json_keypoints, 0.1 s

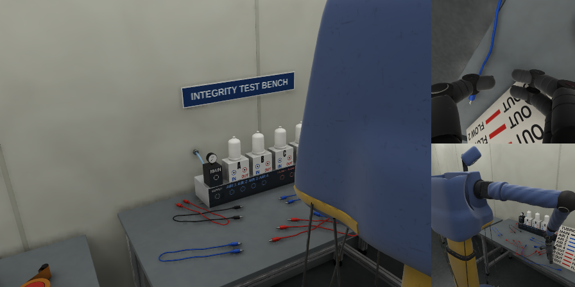R 351 -672 44, 6 -13 -99, 90 44 0, 24, tips 0 -24 159, 15 22 160, -15 23 160. Base. Camera -361 719 799, 79 -52 -32, -57 -82 -6
{"arm": {"points": [343.2, -656.4, 162.8, 331.0, -681.4, 43.9, 370.9, -662.1, 44.0], "thumb": [0.0, -24.3, 158.6], "index": [15.2, 22.5, 159.9], "middle": [-15.2, 22.6, 159.7]}, "base": [0.0, 0.0, 0.000]}

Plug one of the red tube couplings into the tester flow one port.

{"arm": {"points": [355.9, -596.6, 169.1, 353.1, -624.1, 50.3, 383.7, -592.1, 50.4], "thumb": [0.0, -24.9, 159.3], "index": [15.2, 22.4, 159.8], "middle": [-15.2, 22.5, 159.6]}}
